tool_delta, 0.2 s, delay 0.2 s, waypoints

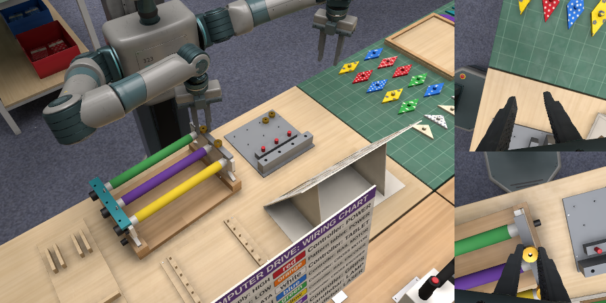R -125 875 842, 0 100 0, 98 0 20, 23. L 304 843 1122, 0 100 0, 86 0 -51, 45. Base. Camera 1902, -4 76 65, 100 6 0

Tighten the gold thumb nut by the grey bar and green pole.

R500500500500500614477 L500500500500499501500 B500500500
